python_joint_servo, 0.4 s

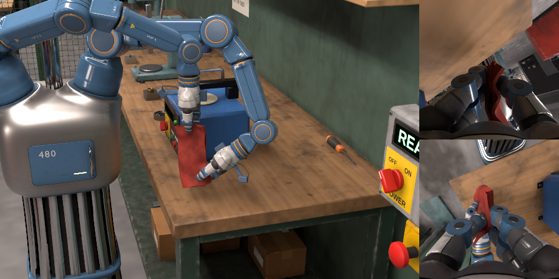R joints -54 80 25 64 -39 63 -69, 247 363 1086, 0 0 -100, -92 39 0, 0, tips 0 -13 118, 14 8 120, -17 7 119. L joints 61 61 10 79 -1 72 87, 293 394 939, -20 -76 -62, 78 -51 36, 1, tips 0 13 118, 14 -11 121, -15 -10 121. Torso joints 362. Camera 1710 8 1682, -88 25 -40, 27 96 0
right.servo_j([-0.939, 1.391, 0.437, 1.126, -0.672, 1.105, -1.204])
right.gripper.move(0.000)
right.move_thumb(0.000, -0.013, 0.118)
right.move_index(0.014, 0.008, 0.120)
right.move_middle(-0.017, 0.007, 0.119)
left.servo_j([1.068, 1.063, 0.178, 1.380, -0.023, 1.264, 1.517])
left.gripper.move(0.001)
left.move_thumb(0.000, 0.013, 0.118)
left.move_index(0.014, -0.011, 0.121)
left.move_middle(-0.015, -0.010, 0.121)
torso.move(0.362)

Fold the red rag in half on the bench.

right.servo_j([-0.980, 1.451, 0.419, 1.064, -0.655, 1.096, -1.119])
right.move_thumb(0.000, 0.002, 0.108)
right.move_index(0.015, -0.003, 0.114)
right.move_middle(-0.015, -0.003, 0.114)
left.servo_j([1.091, 1.077, 0.219, 1.386, -0.085, 1.228, 1.320])
left.gripper.move(0.000)
left.move_thumb(0.000, -0.002, 0.109)
left.move_index(0.015, 0.001, 0.115)
left.move_middle(-0.015, 0.001, 0.115)
